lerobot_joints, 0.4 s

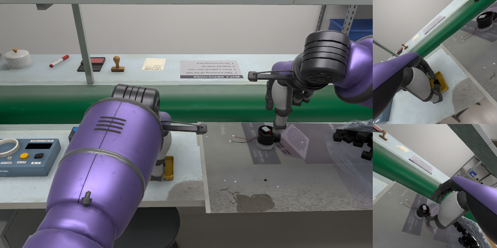R joints 2 31 -32 126 -21 -108 83, 553 -439 126, 10 -14 -99, 57 -80 17, 80, tips 26 29 218, 42 135 219, 11 135 219, -17 70 116, -38 68 105. L joints 37 4 -58 74 27 -55 9, 733 -119 15, 0 0 -100, -70 71 0, 12, tips 29 -55 195, 30 -109 198, 11 -76 130, -17 -71 115, -37 -68 104. Torso joints 654. Camera 226 309 626, 56 -60 -57, -72 -69 1
{"right_j1.pos": 2.3, "right_j2.pos": 31.0, "right_j3.pos": -31.9, "right_j4.pos": 125.6, "right_j5.pos": -21.2, "right_j6.pos": -107.9, "right_j7.pos": 83.3, "right_grip.pos": 48, "right_thumb_x.pos": 26.4, "right_thumb_y.pos": 28.8, "right_thumb_z.pos": 217.6, "right_index_x.pos": 41.5, "right_index_y.pos": 135.1, "right_index_z.pos": 219.4, "right_middle_x.pos": 11.2, "right_middle_y.pos": 135.2, "right_middle_z.pos": 219.1, "right_ring_x.pos": -17.1, "right_ring_y.pos": 70.3, "right_ring_z.pos": 115.7, "right_little_x.pos": -37.5, "right_little_y.pos": 68.1, "right_little_z.pos": 104.5, "left_j1.pos": 36.9, "left_j2.pos": 4.4, "left_j3.pos": -58.3, "left_j4.pos": 73.9, "left_j5.pos": 27.1, "left_j6.pos": -54.6, "left_j7.pos": 8.7, "left_grip.pos": 7, "left_thumb_x.pos": 29.5, "left_thumb_y.pos": -54.6, "left_thumb_z.pos": 195.3, "left_index_x.pos": 29.9, "left_index_y.pos": -108.8, "left_index_z.pos": 197.7, "left_middle_x.pos": 11.1, "left_middle_y.pos": -76.1, "left_middle_z.pos": 129.7, "left_ring_x.pos": -17.1, "left_ring_y.pos": -70.5, "left_ring_z.pos": 115.3, "left_little_x.pos": -36.9, "left_little_y.pos": -68.1, "left_little_z.pos": 104.0, "t1.pos": 653.6}

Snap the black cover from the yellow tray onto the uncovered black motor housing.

{"right_j1.pos": 2.3, "right_j2.pos": 31.0, "right_j3.pos": -31.9, "right_j4.pos": 125.7, "right_j5.pos": -21.2, "right_j6.pos": -107.9, "right_j7.pos": 83.3, "right_grip.pos": 48, "right_thumb_x.pos": 26.5, "right_thumb_y.pos": 29.2, "right_thumb_z.pos": 217.8, "right_index_x.pos": 41.5, "right_index_y.pos": 135.5, "right_index_z.pos": 220.0, "right_middle_x.pos": 11.2, "right_middle_y.pos": 135.6, "right_middle_z.pos": 219.8, "right_ring_x.pos": -17.1, "right_ring_y.pos": 69.9, "right_ring_z.pos": 115.4, "right_little_x.pos": -37.2, "right_little_y.pos": 68.1, "right_little_z.pos": 104.7, "left_j1.pos": 36.9, "left_j2.pos": 4.5, "left_j3.pos": -58.2, "left_j4.pos": 74.2, "left_j5.pos": 27.0, "left_j6.pos": -54.9, "left_j7.pos": 8.8, "left_grip.pos": 7, "left_thumb_x.pos": 29.4, "left_thumb_y.pos": -54.3, "left_thumb_z.pos": 195.5, "left_index_x.pos": 29.7, "left_index_y.pos": -109.4, "left_index_z.pos": 198.0, "left_middle_x.pos": 10.9, "left_middle_y.pos": -75.8, "left_middle_z.pos": 130.3, "left_ring_x.pos": -17.3, "left_ring_y.pos": -71.1, "left_ring_z.pos": 115.6, "left_little_x.pos": -36.5, "left_little_y.pos": -68.1, "left_little_z.pos": 104.2, "t1.pos": 653.4}
